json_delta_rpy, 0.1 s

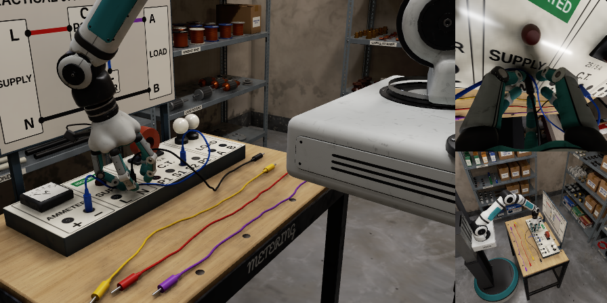R 590 125 864, -13 -29 -95, -45 -83 32, 39, tips 0 -28 147, 26 -9 147, 16 22 146, -16 22 147, -26 -8 146. Base. Camera -137 677 1267, 61 -71 -36, -76 -65 -1

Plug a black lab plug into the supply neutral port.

{"arm": {"grip": 0.26}}
